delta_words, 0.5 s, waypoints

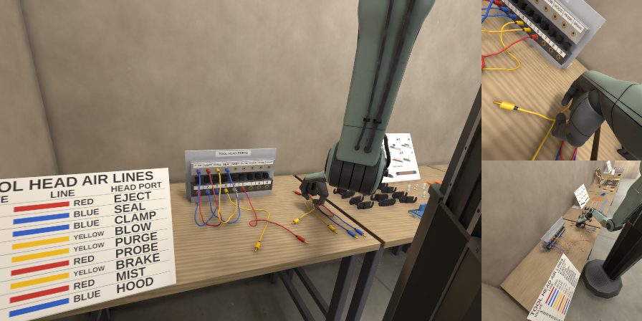R 321 439 799, -3 100 -2, -50 0 87, 9, tips 22 36 128, 23 77 130, 7 53 90, -13 49 79. Base. Camera 491, 2 32 95, 100 -6 0

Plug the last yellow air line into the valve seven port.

R left 65 down 17 near 69 tipnear 4 ccw 13 tipleft 6 open 1t500500501i500500500m500500500r500500500 B500500500
